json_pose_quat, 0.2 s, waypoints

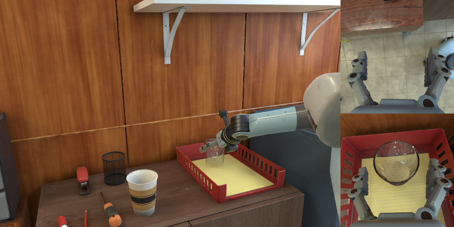R 429 -702 74, 52 -59 -61, -75 -66 0, 104. L 579 280 141, 29 -32 -90, -78 -62 -4, 104. Camera 155 296 489, 41 -88 -25, -91 -42 -3
{"right": {"position": [0.429, -0.702, 0.074], "rotation": [0.182, 0.819, -0.368, 0.401], "gripper": 0.104}, "left": {"position": [0.579, 0.280, 0.141], "rotation": [0.081, 0.875, -0.429, 0.208], "gripper": 0.104}}

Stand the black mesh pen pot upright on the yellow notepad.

{"right": {"position": [0.410, -0.680, 0.097], "rotation": [0.181, 0.820, -0.368, 0.399]}, "left": {"position": [0.579, 0.281, 0.141]}}
